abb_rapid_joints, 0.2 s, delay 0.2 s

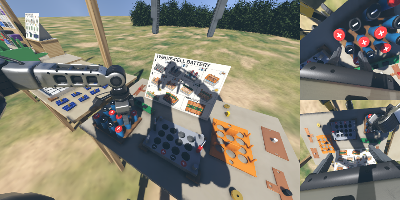R joints 133 5 -94 62 -51 109 -108, 403 5 435, 0 0 -100, 16 99 0, 110. L joints 95 50 -101 115 89 -82 1, 396 189 94, 0 0 -100, 89 45 0, 50. Torso joints 428. Base. Head 12 41. Camera 123 17 460, 74 16 -65, 21 -98 0
T_ROB_R: MoveAbsJ [133.4,4.7,-93.5,61.9,-50.5,109.3,-107.9], vmax, fine, tool0;
T_ROB_R: g_MoveTo 110.0;
T_ROB_L: MoveAbsJ [94.6,50.1,-101.4,115.1,89.3,-81.6,1.5], vmax, fine, tool0;
T_ROB_L: g_MoveTo 50.4;
Set_torso [428.3];
Set_base [0.0,0.0,0.0];
Set_head [11.9,40.8];

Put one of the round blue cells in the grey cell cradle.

T_ROB_L: MoveAbsJ [91.1,49.7,-102.9,114.5,85.4,-78.6,1.8], vmax, fine, tool0;
Set_base [-0.1,0.0,0.0];
